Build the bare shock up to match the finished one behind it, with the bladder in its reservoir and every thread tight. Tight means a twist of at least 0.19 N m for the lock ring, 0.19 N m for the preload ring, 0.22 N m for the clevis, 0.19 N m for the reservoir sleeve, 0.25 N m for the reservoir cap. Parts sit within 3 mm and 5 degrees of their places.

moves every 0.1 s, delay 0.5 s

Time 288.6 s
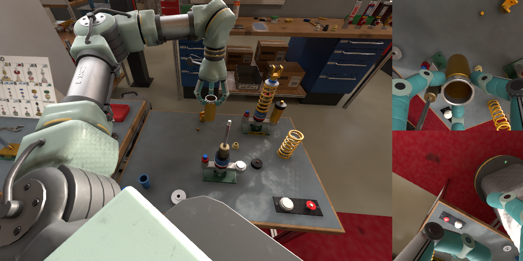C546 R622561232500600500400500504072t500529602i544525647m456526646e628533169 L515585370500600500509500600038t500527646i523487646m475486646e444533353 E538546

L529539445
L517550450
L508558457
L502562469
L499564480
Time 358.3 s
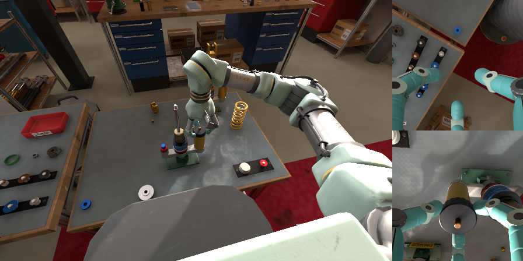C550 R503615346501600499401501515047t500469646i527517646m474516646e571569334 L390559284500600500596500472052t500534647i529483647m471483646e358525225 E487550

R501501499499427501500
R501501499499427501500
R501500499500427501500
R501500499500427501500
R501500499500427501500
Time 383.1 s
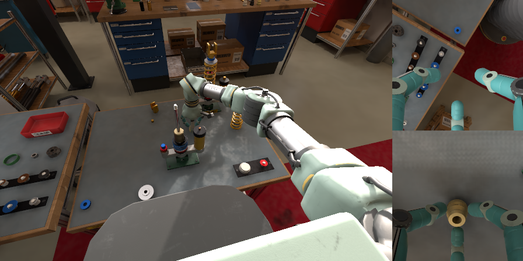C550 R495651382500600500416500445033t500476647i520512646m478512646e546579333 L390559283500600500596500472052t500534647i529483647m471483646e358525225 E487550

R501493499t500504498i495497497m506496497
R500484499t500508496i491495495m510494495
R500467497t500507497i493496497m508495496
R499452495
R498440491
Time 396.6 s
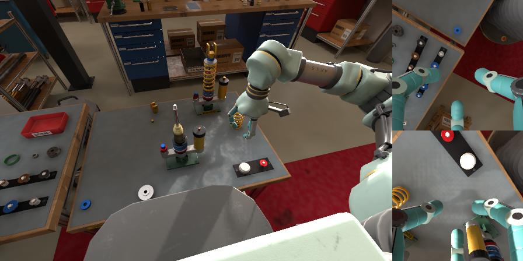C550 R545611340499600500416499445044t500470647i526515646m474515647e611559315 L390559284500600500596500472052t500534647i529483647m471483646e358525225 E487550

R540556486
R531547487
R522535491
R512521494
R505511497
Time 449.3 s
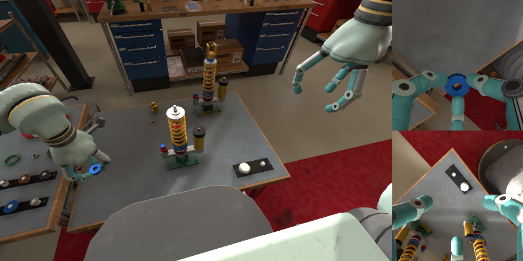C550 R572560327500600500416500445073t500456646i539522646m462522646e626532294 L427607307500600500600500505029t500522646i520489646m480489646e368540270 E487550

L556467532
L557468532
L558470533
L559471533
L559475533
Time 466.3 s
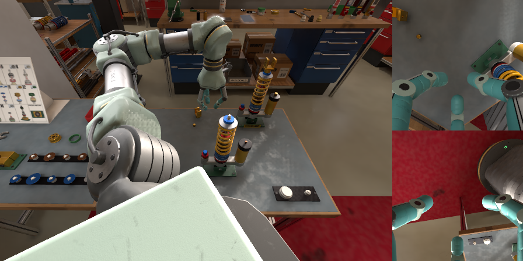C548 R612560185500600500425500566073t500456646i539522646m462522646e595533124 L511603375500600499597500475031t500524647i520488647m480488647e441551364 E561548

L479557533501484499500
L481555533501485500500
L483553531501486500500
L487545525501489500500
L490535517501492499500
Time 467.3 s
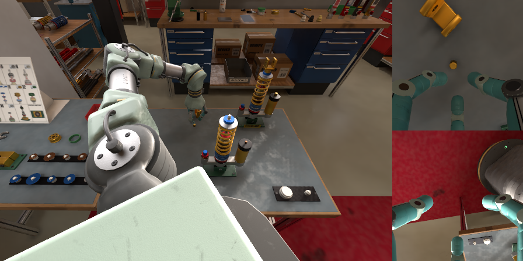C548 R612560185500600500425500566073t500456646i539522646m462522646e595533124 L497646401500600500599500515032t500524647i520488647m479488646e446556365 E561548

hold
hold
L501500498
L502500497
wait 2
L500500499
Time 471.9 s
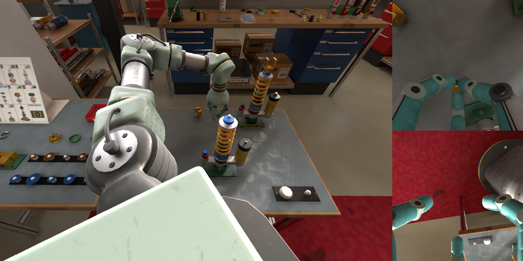C548 R612560185500600500425500566073t500456646i539522646m462522646e595533124 L524627387500600500599500517007t500509646i510495646m487493646e458550369 E561548

L521475434
L513481433e530485498
L506487436e526487498
L500495448i483506490m518509489
L496502462
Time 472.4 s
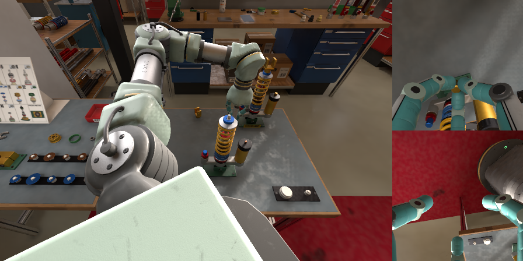C548 R612560185500600500425500566073t500456646i539522646m462522646e595533124 L541611366500600500599500517007t500509646i510494646m487493646e472543370 E561548

L496505479
L497504490
hold
hold
hold
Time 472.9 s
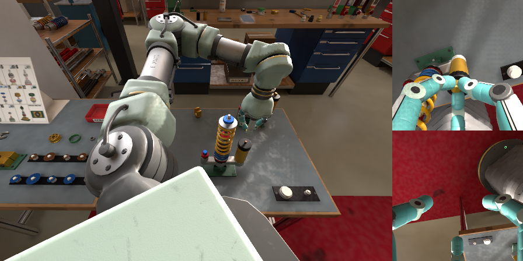C548 R612560185500600500425499566073t500456646i539522646m462522646e594533124 L545605342500600501599500517007t500509646i510494646m487493646e481539370 E561548

hold
hold
L498501500
L498502500t500490495m518508489
hold
hold
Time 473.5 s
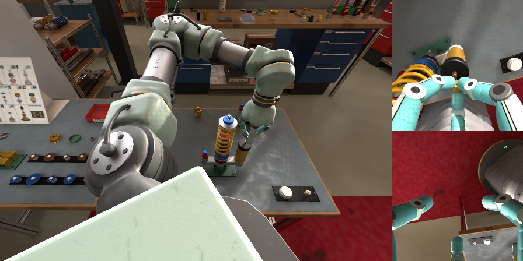C548 R612561185500600500425499566073t500456646i539522646m462522646e594533124 L545606338500600500599500517007t500509646i510494646m487493646e482540369 E561548

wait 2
L499502500
L498504501
L498506502
L499507502
L499508502
L499507501
L498507500
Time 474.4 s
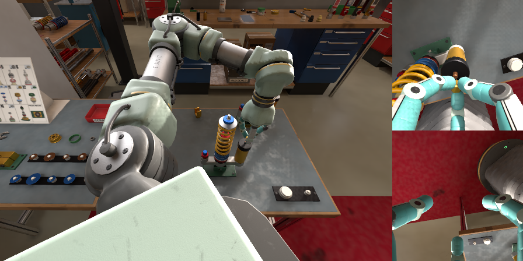C548 R612561185500600500425499566073t500456646i539522646m462522646e594533124 L545607338500600500599500517008t500509646i510494646m487493646e482540369 E561548

L498506500
L498506499
L499507499
L499508499
L499509500
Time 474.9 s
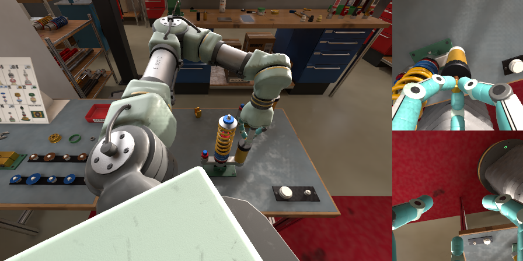C548 R612560185500600500425499566073t500456646i539522646m462522646e594533124 L544609339500600500599500517008t500509646i510494646m487493646e481541370 E561548

L499509500t499491495i483505490m519508488
L498508500
hold
L498506500
hold
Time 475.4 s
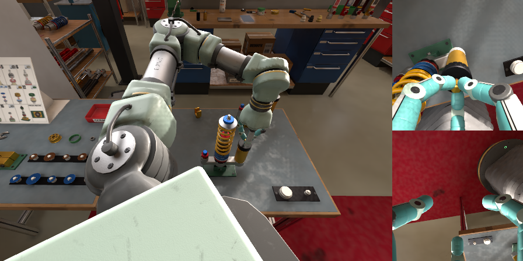C548 R612560185500600500425500566073t500456646i539522646m462522646e594533124 L544612339500600500599500517007t500509646i510494646m487493646e481543370 E561548

hold
hold
hold
hold
hold
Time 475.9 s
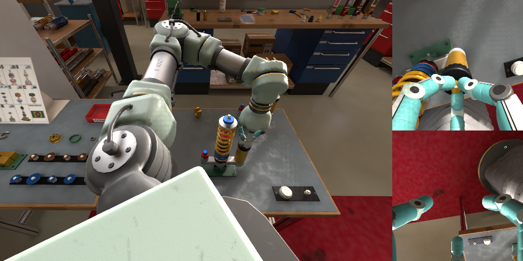C548 R612561185500600500425499566073t500456646i539522646m462522646e595533125 L544613340500600500599500517007t500509646i510494646m488493645e482543370 E561548

hold
L499501500
hold
hold
hold
L499501500
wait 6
Lt499491496m518509490
hold
Lt500495497i489503495m511506494
L498503499t500499499i498501499m502501499
L497504499t500501500i501499500m499499500
Lt500502500i502499500m498499500
L498504499t500503500i503498500m497498500
Lt500508500i505497500m495497500
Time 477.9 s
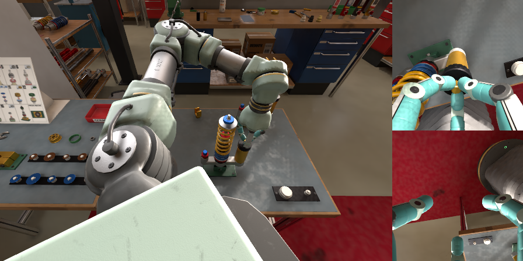C548 R612561185500600500425499566073t500456646i539522646m462522646e595533124 L544613340500600500599500517009t500510646i510494646m487493646e482543370 E561548

Lt500511500i506496500m495497500
L499501499t500512500m498498500
Lt500510501i503498501m499499501
Lt500505501
L499498500t500499501
L498490500t500496500i501500501
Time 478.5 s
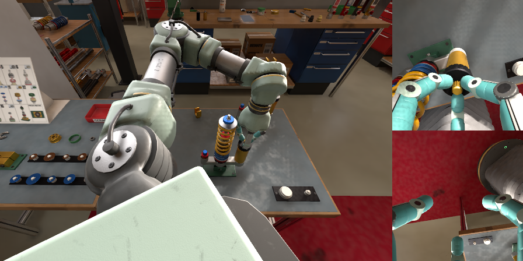C548 R612560185500600500425499566073t500456646i539522646m462522646e594533124 L544613339500600500599500517022t500517646i516491646m482490646e481544370 E561548

L498482502500499499500
L498476506500495499500i501500500
L497477514500489500500
L496484525500483500500
L494491535500478500500
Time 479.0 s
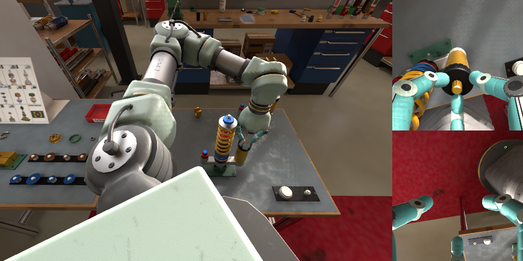C548 R612561185500600500425499566073t500456646i539522646m462522646e594533124 L544613339500600500599500517029t500524647i519489647m481489647e481543370 E561548

L493499541500475500500
L491503544500474500500
L489505545500474500500
L488506545500474500500
L487508544501474500500
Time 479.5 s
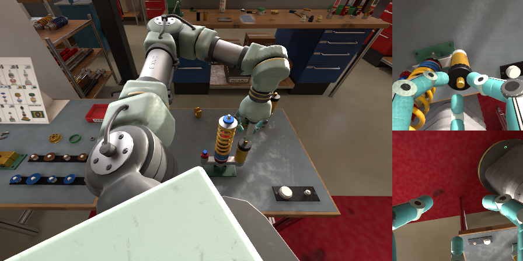C548 R612561185500600500425499566073t500456646i539522646m462522646e594533124 L543605345500600500595500531029t500522647i519489647m481489647e477541370 E561548

L486511543501474500500
L485513543501474500500
L484514544500474500500
L483514544500474500500
L481515544500474500500
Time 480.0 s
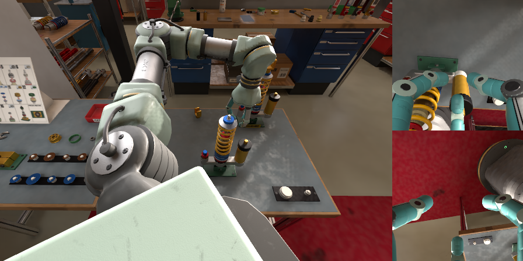C548 R612560185500600500425499566073t500456646i539522646m462522646e595533124 L540606363500600499579500562029t500522647i519489647m481489647e469544370 E561548

L480517544501474500500
L479518544501474500500e493505499
L476520545501474500500e494503499
L474520545501474500500e496505500
L470521544501474500500e495507500
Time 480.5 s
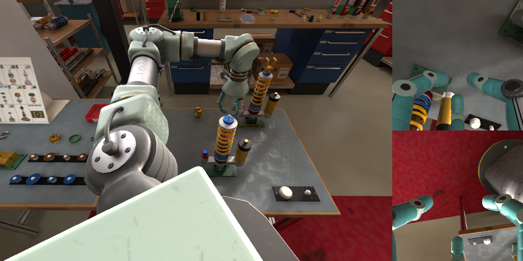C548 R612560185500600500425500566073t500456646i539522646m462522646e595533124 L534611380500600499553500585029t500522647i519489647m481489647e464547369 E561548

L468523542501474500500
L468525541500474500500
L468527539500474500500
L467529538500474500500
L465530535501474500500
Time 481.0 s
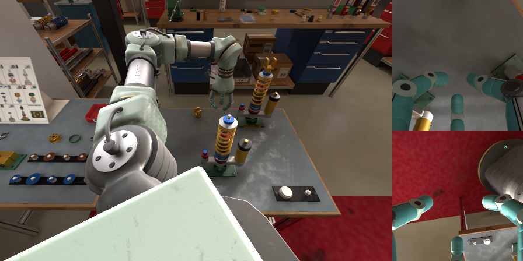C548 R612560185500600500425500566073t500456646i539522646m462522646e595533124 L525618398500600500520500598029t500522647i519489647m481489647e461550369 E561548

L462530533501475500500
L463529528501477500500
L469525521501482500500
L478520513501487500500
L488512506
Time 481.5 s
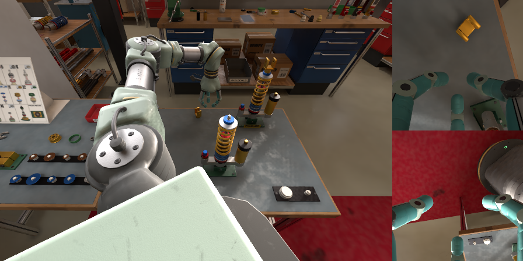C548 R612560185500600500425500566073t500456646i539522646m462522646e595533124 L513629413500600499486501599029t500522647i519489647m481489647e460554369 E561548

hold
hold
L499501499
hold
hold
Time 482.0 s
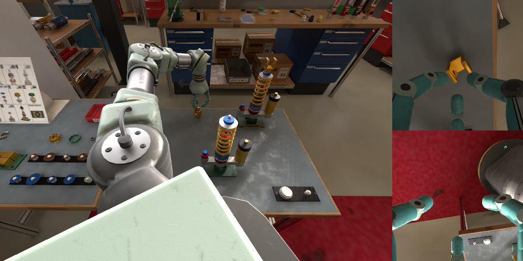C548 R612560185500600500425500566073t500456646i539522646m462522646e595533124 L502638421500600500464500593029t500522647i519489647m481489647e460557369 E561548

Lt500506500i506497500m494497500
Lt500515500i513492500m487493500
Lt500516500i513492500m486492500
hold
Lt500504500
hold
L500502499500499500500
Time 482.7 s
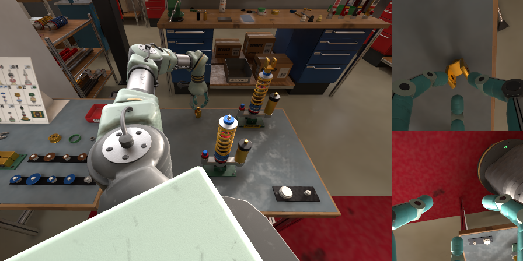C548 R612560185500600500425500566073t500456646i539522646m462522646e595533124 L501639422500600500462500593035t500526647i522488647m478487647e459558369 E561548

L500506499500497500500
L500514500500496500500
L500525500500496500500
L499533499
L500535499
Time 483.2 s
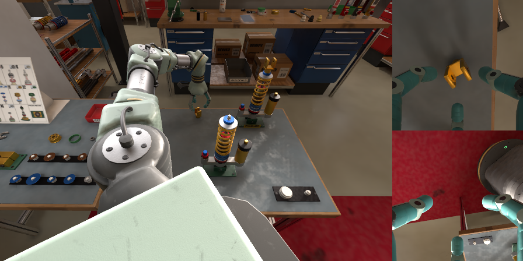C548 R612560185500600500425500566073t500456646i539522646m462522646e595533124 L501639422500600500462500592062t500539647i533481647m466480647e459558369 E561548

L499531499
L501524499
L500517499
L500510499
hold
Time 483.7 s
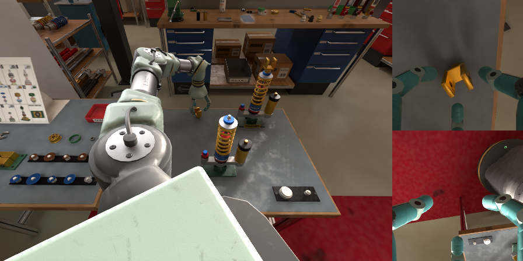C548 R612560185500600500425500566073t500456646i539522646m462522646e595533124 L501648422500600500458500591062t500539647i533481647m466480647e463562369 E561548

L500502499
hold
hold
hold
hold
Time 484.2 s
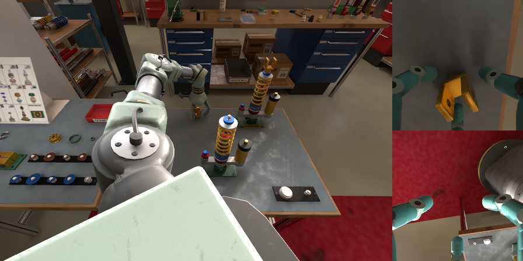C548 R612560185500600500425500566073t500456646i539522646m462522646e595533124 L501654422500600500458500591062t500539647i533481647m466480647e465565369 E561548

hold
L500499498
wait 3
Lt500497500i497502500m502502500
Lt500489500i490506500m510506500
Lt500488500i489506500m511506500
Lt500488500i489506500m511506500
Lt500487500i489507500m511506500
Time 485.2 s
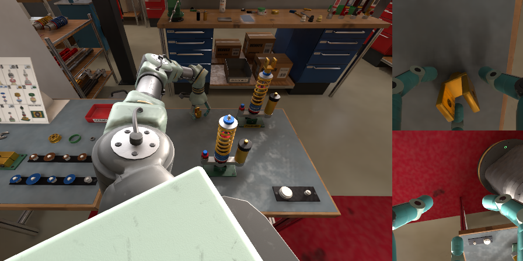C548 R612560185500600500425500566073t500456646i539522646m462522646e595533124 L502654422500600500458500591062t500539647i533481647m466480647e465565369 E561548

Lt500487500i489507500m511507500
Lt500499499i493504499m504502499
Lt500497497i492503495m508504495
Lt500492495i486506492m514507492
Lt500487494i482508490m519509490
hold
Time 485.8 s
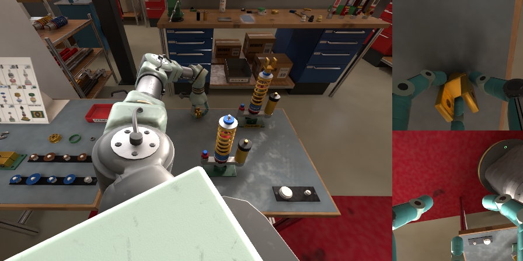C548 R612560185500600500425500566073t500456646i539522646m462522646e595533124 L502654422500600500458500591030t500522647i520489648m479488648e465565369 E561548

L500495499t500489495
L500487497
L503475491500501500500t500490496
L507463483500502500500i482507491m519508491
L511451474500504500500
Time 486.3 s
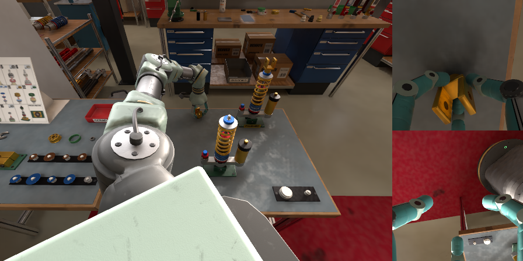C548 R612560185500600500425500566073t500456646i539522646m462522646e595533124 L502654422500600500458500591027t500520646i519490647m480490647e465565369 E561548

L513443468500505500500
L514441463500506500500
L515443460500507500500
L515445457500507500500
L514446455500507500500
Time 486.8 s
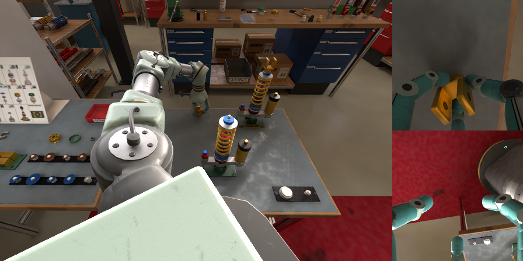C548 R612560185500600500425500566073t500456646i539522646m462522646e595533124 L502649420500600500459500591026t500519646i518490647m480489647e462562369 E561548

L514445454500507500500
L514443452499508500500
L515443451499508500500t500491496i481506490m519507490
L515443450499509500500
L514445450499509500500e507485501
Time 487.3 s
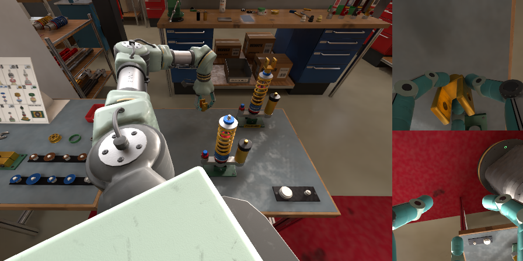C548 R612560185500600500425500566073t500456646i539522646m462522646e595533124 L508627407500600501466499594026t500519646i518490647m480489647e451555367 E561548

L513447450499510500500m519506491e510483502
L513449448500510501500
L513452446500511501500
L513453444500511501500
L514454443499511500500
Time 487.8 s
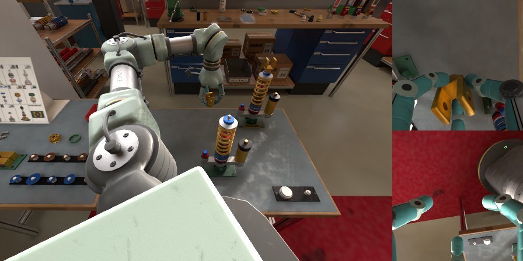C548 R612560185500600500425500566073t500456646i539522646m462522646e595533124 L515603387501600501477499597026t500519646i518490646m480489646e447550366 E561548

L513456441499511500500
L511460439499512500500
L508469441499511500500
L506480446499510500500t500492497i481505491e525480501
L503494459499508500500e519486500
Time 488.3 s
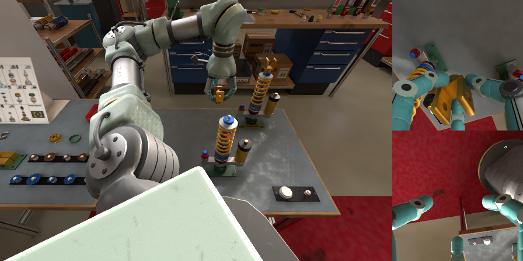C548 R612561185500600500425500566073t500456646i539522646m462522646e595533124 L520584367500600501491499600026t500519645i518490646m480489646e453543367 E561548

L502504472499506500500
L500508485
hold
hold
Lt500493497m520506491
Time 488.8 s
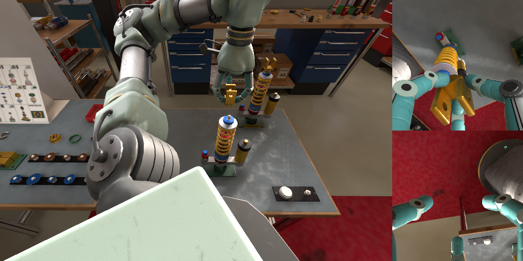C548 R612561185500600500425500566073t500456646i539522646m462522646e595533124 L524571347500600501504499600026t500519645i518490646m480489646e461537368 E561548

hold
hold
hold
hold
L499501500
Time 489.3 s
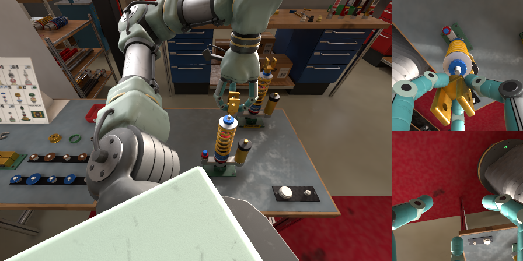C548 R612561185500600500425500566073t500456646i539522646m462522646e595533124 L524572340500600500509500600026t500519646i518489646m480489646e463535368 E561548

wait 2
L499502500t500494498m521505491
L498503502
L498505504
L497506505
L498507504
L499508503
L500508501t500495497i480505490
L500508500
L500508499
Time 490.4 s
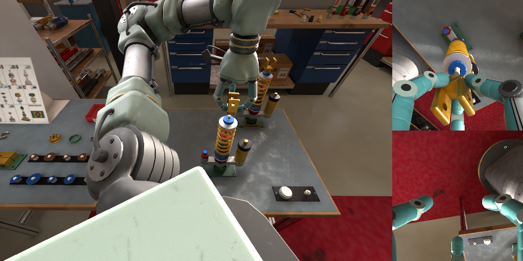C548 R612561185500600500425499566073t500456646i539522646m462522646e595533124 L524573340500600500509500600026t500519646i518489646m480488646e462536368 E561548

L499507498t500495498
L499507498
L498507498
L498507499
L498507499
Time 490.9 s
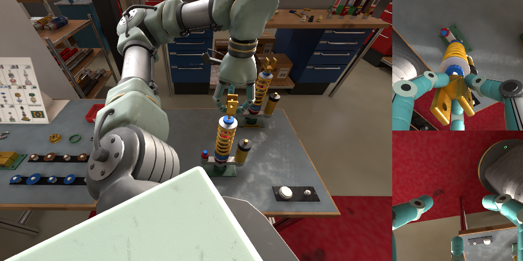C548 R612561185500600500425500566073t500456646i539522646m462522646e595533124 L524575342500600500509500600026t500519645i518489646m480488646e462537368 E561548

L499506500m521505490
hold
hold
Lt500496499
hold
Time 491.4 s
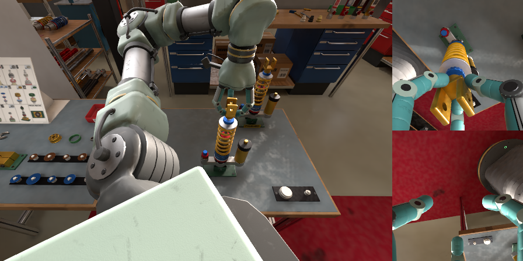C548 R612561185500600500425500566073t500456646i539522646m462522646e595533124 L524578341500600500509500600026t500519645i518489646m480488646e461539368 E561548

hold
L499501498500501500500
L499501496500502500500
L500501495500503500500
L500501495500507500500
L500501495500525500500
L500501496500546500500i480504491
L500501496500564500500
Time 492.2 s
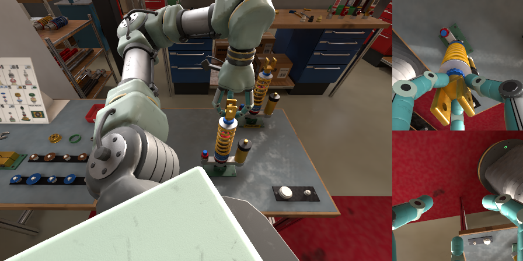C548 R612561185500600500425499566073t500456646i539522646m462522646e595533124 L524579341500600500509500600026t500519646i518489646m480488646e461539368 E561548

L499501496500573500500
L498501496500576500500
L498501497500577500500
L497501497500577500500e499493498
L497501497500577500500
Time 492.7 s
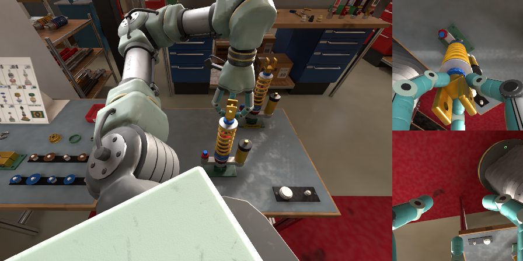C548 R612561185500600500425500566073t500456646i539522646m462522646e595533124 L525579340501600500536500593027t500520646i518490646m480489646e462538368 E561548

L497501498500577500500
L497501498500577500500
L497501499500577500500
L497501500500577500500
L497501501500577500500
